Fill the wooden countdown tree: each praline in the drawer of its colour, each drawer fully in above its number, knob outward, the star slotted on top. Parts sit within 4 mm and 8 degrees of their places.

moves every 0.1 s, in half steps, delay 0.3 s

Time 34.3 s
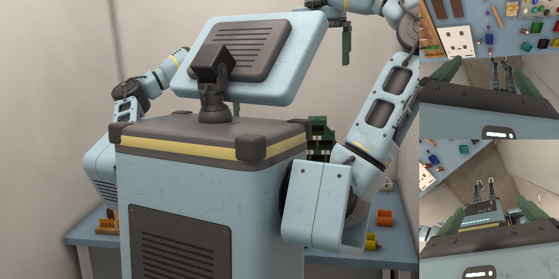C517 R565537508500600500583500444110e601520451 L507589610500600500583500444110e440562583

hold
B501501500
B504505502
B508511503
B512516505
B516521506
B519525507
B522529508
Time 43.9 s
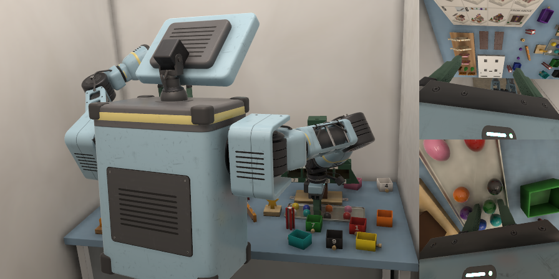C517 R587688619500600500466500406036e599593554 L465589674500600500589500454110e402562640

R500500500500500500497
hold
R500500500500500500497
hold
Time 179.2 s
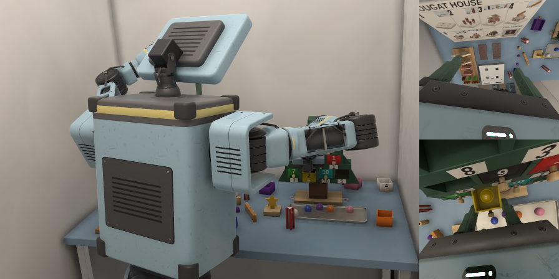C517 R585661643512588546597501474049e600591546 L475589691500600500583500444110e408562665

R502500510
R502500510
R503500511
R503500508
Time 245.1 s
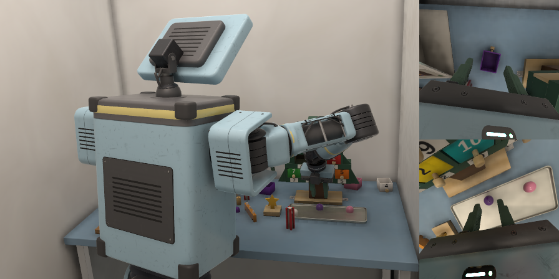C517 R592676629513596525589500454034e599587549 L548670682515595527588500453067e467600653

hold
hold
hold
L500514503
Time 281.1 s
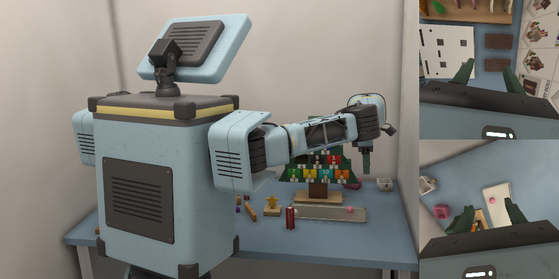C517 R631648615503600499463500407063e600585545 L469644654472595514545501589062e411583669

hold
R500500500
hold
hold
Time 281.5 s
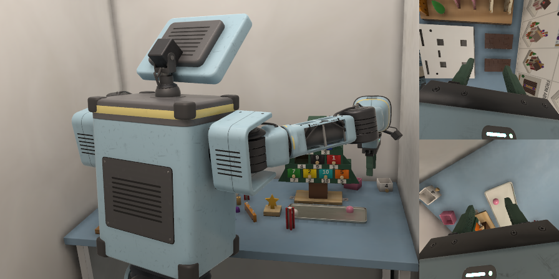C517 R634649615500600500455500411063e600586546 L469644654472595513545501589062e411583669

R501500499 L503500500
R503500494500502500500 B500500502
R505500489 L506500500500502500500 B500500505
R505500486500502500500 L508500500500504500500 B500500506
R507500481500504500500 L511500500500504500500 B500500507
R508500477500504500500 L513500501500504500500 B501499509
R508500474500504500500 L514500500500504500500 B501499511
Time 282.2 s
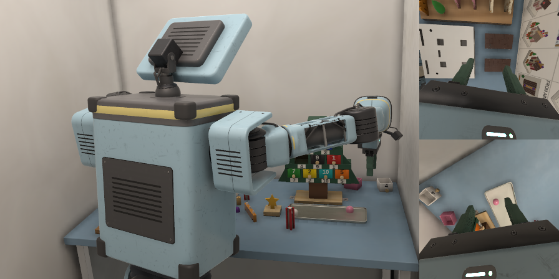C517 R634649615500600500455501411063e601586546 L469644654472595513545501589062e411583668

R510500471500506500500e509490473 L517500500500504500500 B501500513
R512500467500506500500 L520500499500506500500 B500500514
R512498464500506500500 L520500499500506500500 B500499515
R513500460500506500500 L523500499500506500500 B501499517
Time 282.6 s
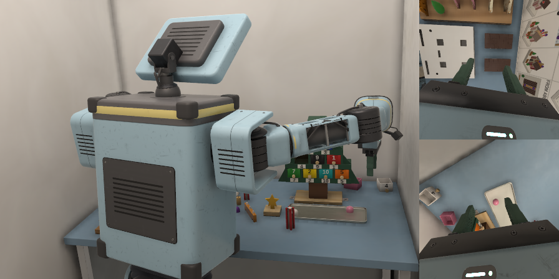C517 R634649615500600500454501411063e603585545 L469644654472595514545501589062e411583667

R516500457500506500500 L525500499500508500500 B501499518
R517502456499508501500 L527500501500508500500 B501500519
R514500453499508501500 L525500499500508500500 B501500520
R514498450500508500500 L527500498500508500500 B501499521
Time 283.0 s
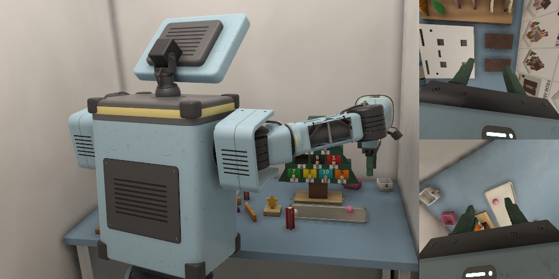C517 R634649615501600501455501411063e607584543 L469644654472595514545501589062e410583664

R517500450500510500500 L530500498500508500500 B501499522
R521502446500510500500 L534500499501510499500 B501499523
R518500446500508500500 L533500500501510499500 B501499523
R517498444500510500500 L530500501500510500500 B501499524
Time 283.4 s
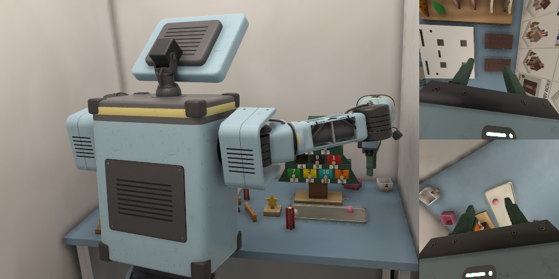C517 R634649615500600500454501411063e610584542 L469644654472595513545501589062e410583661

R518500443500510500500 L531500499500510500500 B501500525
R520500444500510500500 L534500499500510500500 B501500525
R520500444500510500500 L534500499500510500500 B501499524
R520500444500510500500 L531500499500510500500 B501499524
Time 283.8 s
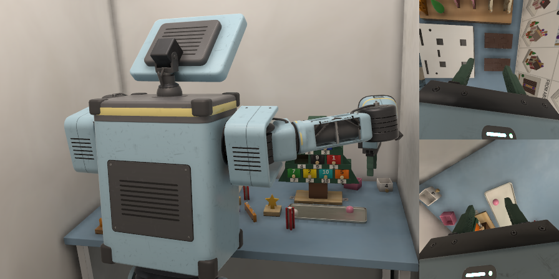C517 R634649615500600501454501411063e613584541 L469644654472595514546501589062e408583657

R520502441499510501500 L532500498500510500500 B501499525
R518500443499510501500 L532500498500510500500 B501499525
R518500443500510500500 L533500500500508500500 B501499524
R518500446500508500500 L531500499500508500500 B501499523
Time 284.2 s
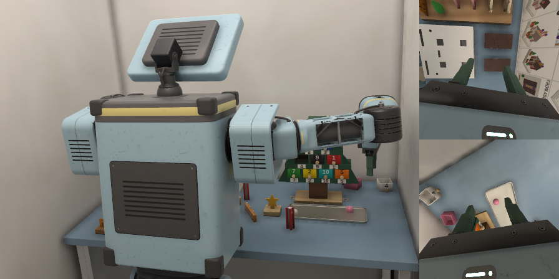C517 R634649615501600501454501411063e616585540 L469644654472595514546501589062e408583653

R518500449500508500500 L530500501500510500500 B501499522
R517500450500508500500 L528500499500510500500 B501499522
R517500450500508500500 L528500499500508500500 B501500522
R516500454500508500500 L527500501501508499500 B501500520
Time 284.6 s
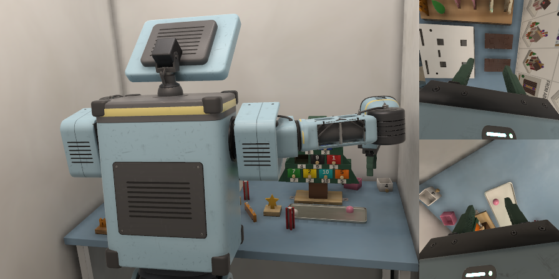C517 R634649615500600501455501411063e617586540 L469644654472595513545501589062e408584649

R514500456500508500500 L525500499501508499500 B501499519
R513500457499508501500 L523500499500508500500 B500499518
R514502461499508501500 L524500498500506500500 B500499517
R512500464500506500500 L520500499500506500500 B501500515
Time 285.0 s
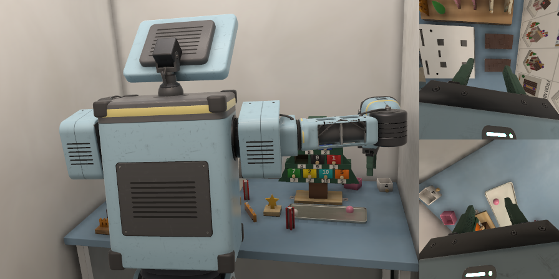C517 R634649615500600501455501411063e618588539 L469644654472595514545500589062e407584646

R510500469500504500500 L518500501500506500500 B501500514
R510500471500504500500 L516500501499504499500 B501500513
R509500476500504500500 L514500500500504500500 B500499511
R508500477500504500500 L514500500500504500500 B500499509
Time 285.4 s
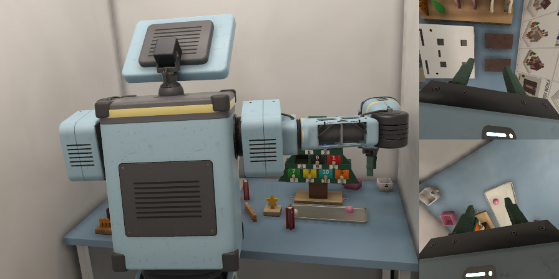C517 R634649615500600501454501411063e619589540 L469644654472595514546500589062e407584643

R508500480499504499500e498508484 L511500500500504500500 B500500508
R505500486 L508500500e507494501 B501500506
R501500493500502500500 B500500505
R501496496 L504492501
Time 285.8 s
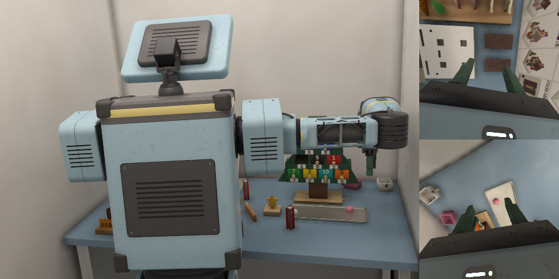C517 R634649615500600501455501411063e619589539 L469644654472595513545501589062e407584642

L503506497
hold
hold
hold
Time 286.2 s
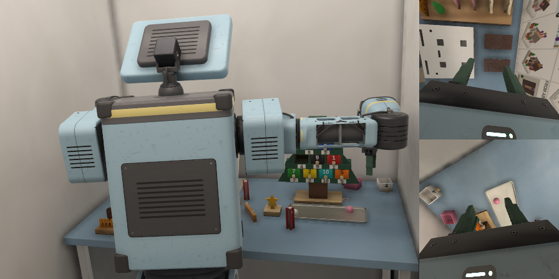C517 R634649615500600500455501411063e619589539 L468644654472595513545501589062e408583641

hold
hold
R500500497
R503500494 L504500501 B500500503
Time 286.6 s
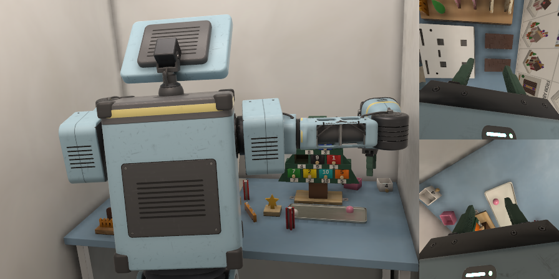C517 R634649615500600501455501411063e619589539 L469644654472595513545501589062e408583641

R504500490500502500500 L507500501500502500500 B499499505
R504500484500504500500 L509500503500504500500 B499498508
R506500476500506500500 L511500502500504500500 B499498510
R509500473500506500500 L514500502500506500500 B499498513
R508500471500506500500 L516500504500506500500 B499498515
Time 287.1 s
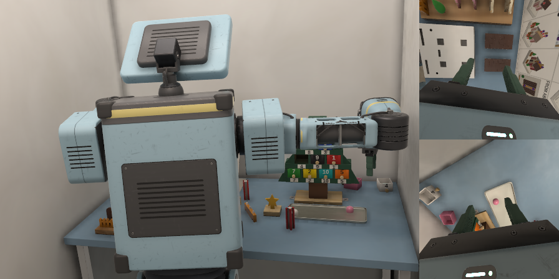C517 R634649615500600501455501411063e619590539 L469644654472595513545501589062e408583640

R508500469500506500500 L517500505500506500500 B498497517
R510500463500506500500 L521500506500508500500 B498497518
R512500459500508500500 L523500505500508500500 B498497520
R513500457500510500500 L524500506500508500500 B498496521
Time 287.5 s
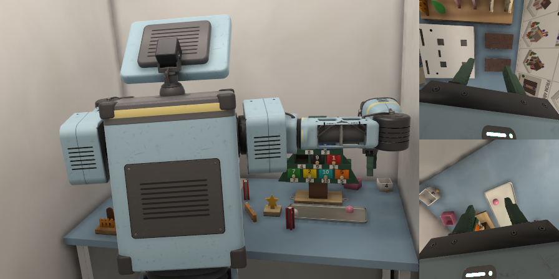C517 R634649615500600501454501411063e620590539 L469644654472595513545501589062e408583636

R513500457500510500500e493510461 L523500508500508500500 B498496522
R513502454500508500500 L526500508500510500500 B498496523
R511500453500508500500 L527498506501510499500 B497496524
R513502452497510500500 L526506505500510500500 B497496524
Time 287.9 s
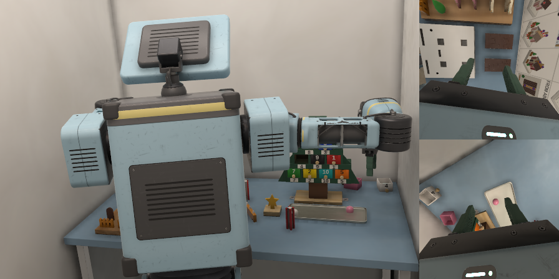C517 R634649615501600501454501411063e621591539 L469644654472595513545501589062e409583631

R513498454500510500500 L526500505500510500500 B498496523
R513500454500508500500 L524498506500510500500 B498496523
R511502456500508500500 L523500508500508500500 B498496522
R511500456500508500500e488508461 L523500508500508500500 B498497522
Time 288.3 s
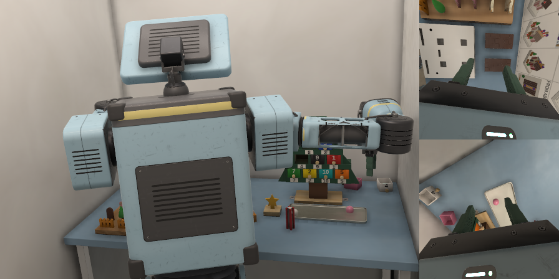C517 R634649615501600501454501411063e621592539 L469645654472595513545501589062e411583625

R512500459500508500500 L523500505500508500500 B498497520
R509500464500508500500 L520500505500506500500 B498497519
R509498467500508500500 L519494507503506500500 B498497517
R509500473499506501500 L516500504500506500500 B498497515
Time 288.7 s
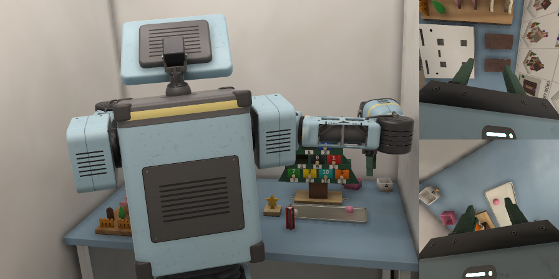C517 R634649615501600501455501411063e621593539 L469645654472595513545501589062e412584621

R506500476500504500500 L513502504500506500500 B498498512
R505500480500504500500 L511502502 B499498510
R504500484e494506486 L507500501500504500500 B500499508
R504500490500502500500 L506500503 B500499506
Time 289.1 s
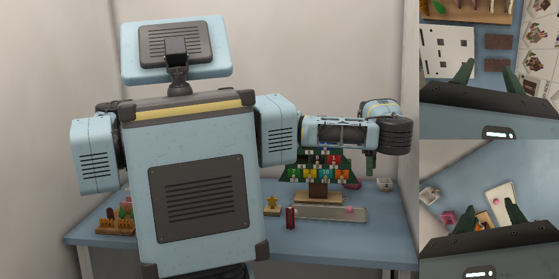C517 R634649616500600501455501411063e621593539 L468644654472595513544501590062e413583618

hold
hold
hold
hold
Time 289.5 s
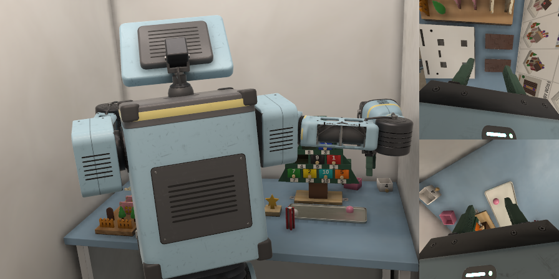C517 R634649616501600501455501411063e621593539 L468645654472595513545501590062e413583617

hold
R509500514500504500500
R519500529500506500500
R528496546499508501500
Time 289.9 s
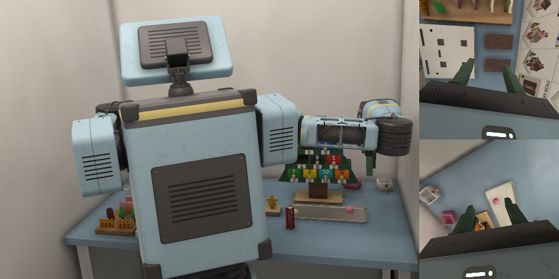C517 R634649616500600501455501411063e621593539 L468644654472595513545501590062e413583617

R536494558499512501500
R540496565500514500500
R540500568500514500500e509500575
R530508570503510503500
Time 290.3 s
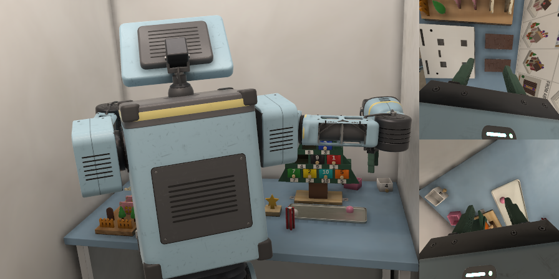C517 R640648625500600500449500414063e624592549 L468644654472595513545501590062e413583617

R519516573506506508500
R511526573507504510500
R506530575509504511500
R505530576509504511500
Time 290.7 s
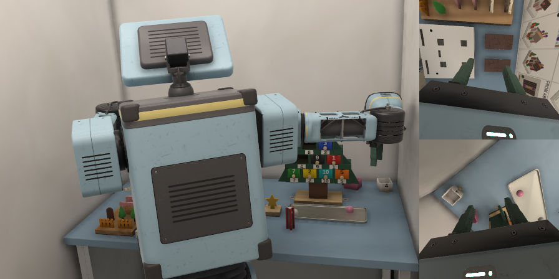C517 R647650640496600502443499418063e625591565 L468644654472595513545501590062e413583617

R504530578509502511500
R496536574510502512500
R488542568512502514500
R478546559512502514500
